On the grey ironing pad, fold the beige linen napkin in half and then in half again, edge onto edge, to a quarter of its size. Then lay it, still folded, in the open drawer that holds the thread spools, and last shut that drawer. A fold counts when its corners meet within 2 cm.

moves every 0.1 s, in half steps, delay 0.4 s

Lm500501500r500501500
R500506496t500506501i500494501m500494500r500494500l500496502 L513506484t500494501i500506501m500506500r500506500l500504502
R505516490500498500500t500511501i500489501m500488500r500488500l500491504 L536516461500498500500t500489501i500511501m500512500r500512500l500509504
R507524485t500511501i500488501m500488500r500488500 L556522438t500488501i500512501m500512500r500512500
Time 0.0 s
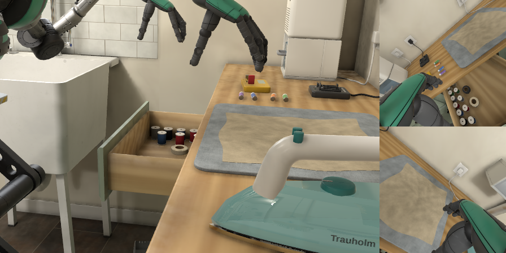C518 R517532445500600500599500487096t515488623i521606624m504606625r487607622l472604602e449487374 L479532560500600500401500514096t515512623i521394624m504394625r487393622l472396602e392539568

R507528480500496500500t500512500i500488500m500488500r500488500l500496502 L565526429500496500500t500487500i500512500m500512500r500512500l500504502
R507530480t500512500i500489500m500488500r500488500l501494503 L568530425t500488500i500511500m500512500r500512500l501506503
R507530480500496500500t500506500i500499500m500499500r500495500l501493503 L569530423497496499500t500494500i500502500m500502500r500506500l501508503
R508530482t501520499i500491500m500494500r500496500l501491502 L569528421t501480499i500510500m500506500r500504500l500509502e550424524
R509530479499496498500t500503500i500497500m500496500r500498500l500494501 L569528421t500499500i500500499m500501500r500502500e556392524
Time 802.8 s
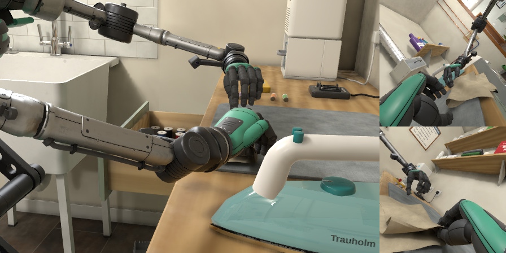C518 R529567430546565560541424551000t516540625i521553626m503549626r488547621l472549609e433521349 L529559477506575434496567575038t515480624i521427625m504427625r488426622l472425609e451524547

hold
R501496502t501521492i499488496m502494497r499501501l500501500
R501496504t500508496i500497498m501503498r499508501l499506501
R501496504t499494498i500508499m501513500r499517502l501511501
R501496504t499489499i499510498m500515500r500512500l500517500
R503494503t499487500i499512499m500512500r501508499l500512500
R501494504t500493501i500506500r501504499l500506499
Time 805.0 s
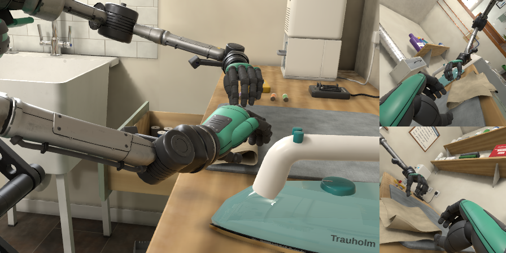C518 R524564422546565560541424551021t515529625i521565625m504565626r488565622l472568609e427518342 L529559477506575434496567575038t515480624i521427625m504427625r488426622l472425609e451524547

R479480506479486512500t500494500i500506501m500506500r500506500l500506500e519418499
R475472507474482516500i500505500r500506500e524394506
R474478505473482519500e523394517
R475482507472482517500
R474484512472482517500
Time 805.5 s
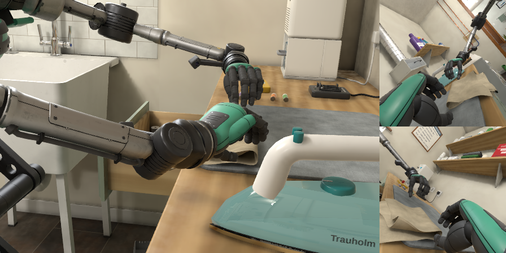C518 R521562421542569559541428556024t515527625i521567626m504566626r488567622l472569609e427515341 L529559477506575434496567575038t515480624i521427625m504427625r488426622l472425609e451524547

R473496519471480515500
R475504524471478513500
R475510529472478511500
R473510531472478511500
R471512530472480511500
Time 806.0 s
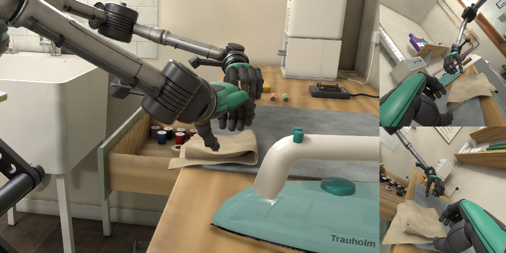C518 R513558423522586545539450577033t515523624i521571625m504571626r488572622l472573609e432490345 L529559477506575434496567575038t515480624i521427625m504427625r488426622l472425609e451523547

R474510527474482510500
R483506517483488506500
R494502507
hold
hold
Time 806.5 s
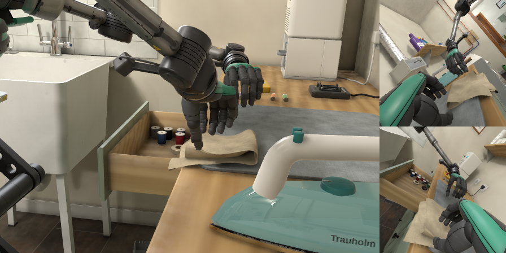C518 R506562429507597525527474593033t515523624i521571625m504571626r488572622l472573609e439475359 L529559477506575434496567575038t515480624i521427625m504427625r488426622l472425609e451523547

hold
hold
R499498503
hold
hold
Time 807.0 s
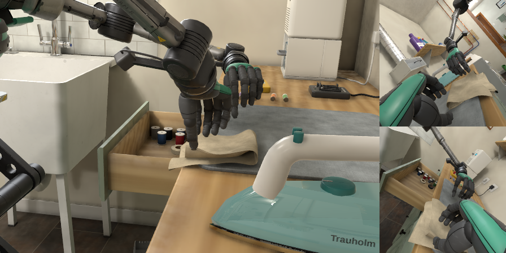C518 R504562430504598520524480595033t515523624i521571625m504571626r488572622l472573609e440472365 L529559477506575434496567575038t515480624i521427625m504427625r488426622l472425609e451523547

hold
R496506500
R493514498
R493520498
R496520500
R496518501
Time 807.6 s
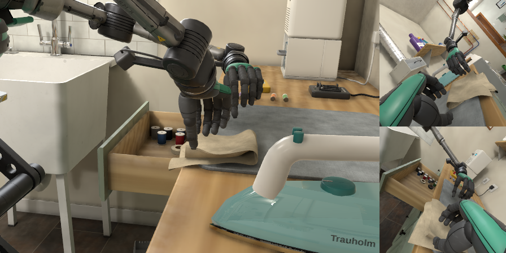C518 R504562430504598520524480595033t515523624i521571625m504571626r488572622l472573609e440472365 L529559477506575434496567575038t515480624i521427625m504427625r488426622l472425609e451523547

R498516501
R498510501
R499506498
hold
hold
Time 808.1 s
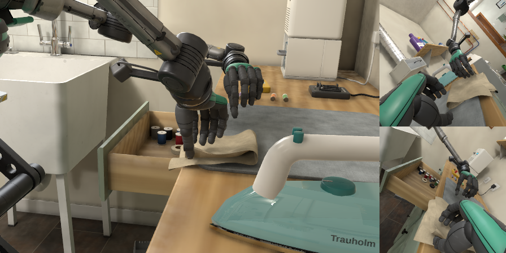C518 R503567430504598520524480595033t515523624i521571625m504571626r488572622l472573609e441475364 L529559477506575434496567575038t515480624i521427625m504427625r488426622l472425609e451523547

hold
Rt500506500i500495500m500494500r500494500l500494500
hold
Rt500506500i500495500m500494500r500494500l501495500
Rt500505500i500495500m500494500r500494500l501495500
Rt500504500i500495500m500494500r500494500l500495500
Rt500505500i500495500m500494499r500494500l500495500
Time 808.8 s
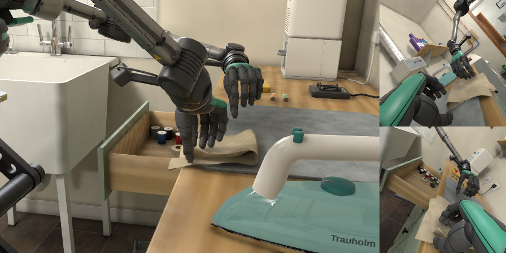C518 R503568430504598520524480595032t515523625i521570625m504571626r488571622l472573609e441476364 L529559477506575434496567575038t515480624i521427625m504427625r488426622l472425609e451523547

Rt500505500i500495500m500494499r500494500l500495500
Rt500505500i500495500m500494500r500494500l500495500
Rt500505500i500495500m500495500r500494500l500495500
Rt500505500i500494500m500495500r500494499l500495500
Rt500505500i500494500m500494500r500494499l500495500
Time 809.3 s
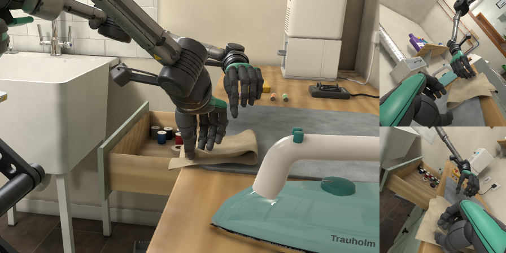C518 R503568430504598520524480595012t515533625i521561625m504559626r488560622l472563609e441476364 L529559477506575434496567575038t515480624i521427625m504427625r488426622l472425609e451523547

Rt500506500i500493500m500494500r500495500l500495500
Rt500509499i500492498l500495500
Rt500510497i499494498m501496498l500496500
Rt501519493i498490496m501493496
Rt502526490i498486495m501491495
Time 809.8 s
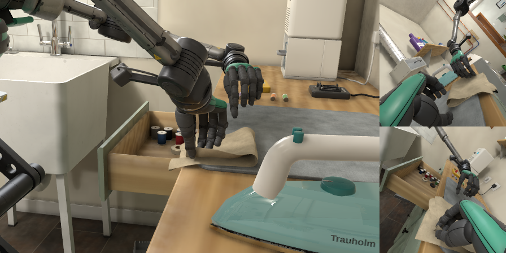C518 R503568430504598520524480595001t515538625i521555626m504552626r488551622l472556609e441476364 L529559477506575434496567575038t515480624i521427625m504427625r488426622l472425609e451523547

Rt502528489i499486494
R498502501i499487495
hold
hold
R499502498
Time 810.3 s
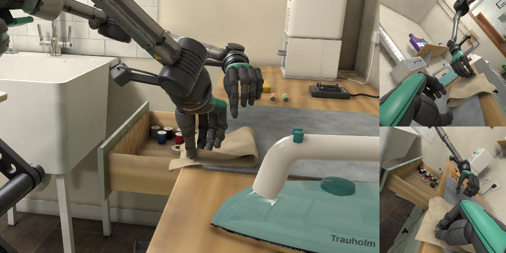C518 R503568430504598520524480595000t515537626i521551626m504550627r488548622l472549609e441476364 L529559477506575434496567575038t515480624i521427625m504427625r488426622l472425609e451523547

R499502496
R498502494
R499502492
R499504492
R499504492 L500500500
R497504493
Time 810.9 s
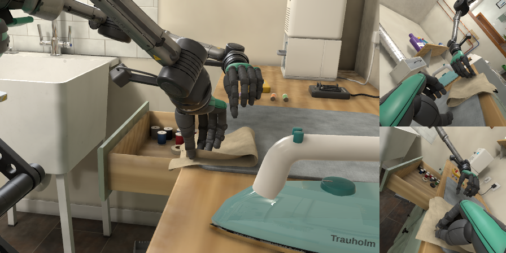C518 R503569430504598520524479595000t515537626i521551626m503550627r488547622l472549609e441476363 L529559477506575434496567575038t515480624i521427625m504427625r488426622l472425609e451523547

hold
hold
hold
hold
hold
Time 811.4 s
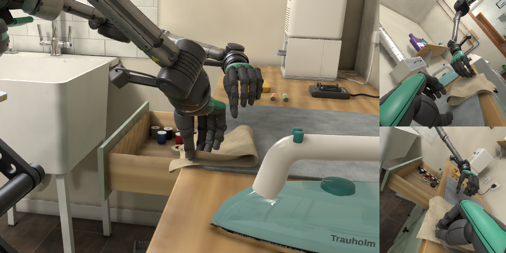C518 R502569428504598520524479595000t515537626i521551626m503550627r488548622l472549609e441476362 L529559477506575434496567575038t515480624i521427625m504427625r488426622l472425609e451523547

R499500496504500500500
R498496494512500498500
R496494495518500496500e490516474
R494494496519500495500
R492496496519500495500
R490500497520500497500
R490502495522500496500
R490502495521500494500
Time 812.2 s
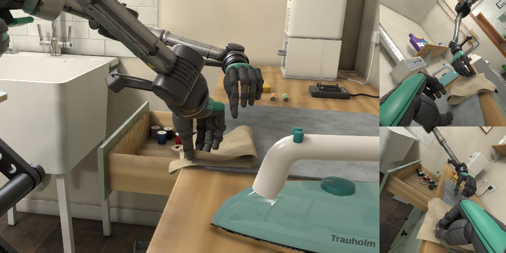C518 R502568428506596527524472593000t515537626i521551626m503550627r488547622l472549609e439478359 L529559477506575434496567575038t515480624i521427625m504427625r488426622l472425609e451523547

R490502495521500494500
R490502497521500494500
R490502497521500494500
R490502497522500496500
R490502497522500496500
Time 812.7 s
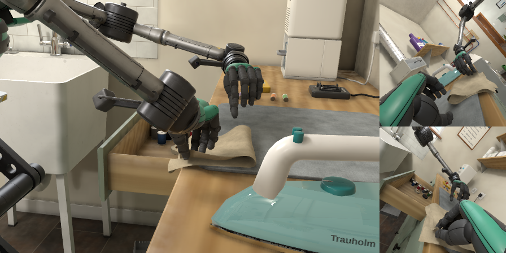C518 R500568428509590542522457587000t515537626i521551626m503550627r488547622l472549609e436487350 L529559477506575434496567575038t515480624i521427625m504427625r488426622l472425609e451523547

R490502497519500495500
R495502498514500497500
hold
hold
hold
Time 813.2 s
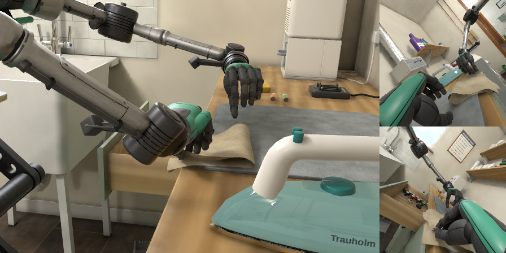C518 R498568428513580559520440577000t515537626i521551626m503550627r488547622l472549609e432497344 L529559477506575434496567575038t515480624i521427625m504427625r488426622l472425609e451523547

hold
L467496508496490500500
L433492515490480497500
L408492522486472497500
L402492518484470497500
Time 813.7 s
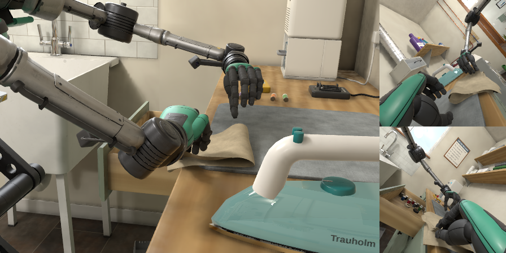C518 R497568428515575565519433572000t515537626i521551626m503550627r488547622l472549609e431500343 L529559477506575434496567575038t515480624i521427625m504427625r488426622l472425609e451523547

L410500504484468497500
L421508489483468496500
L430516477485468495500
R500500500 L436524471486468497500
L448534470488470496500e464518507
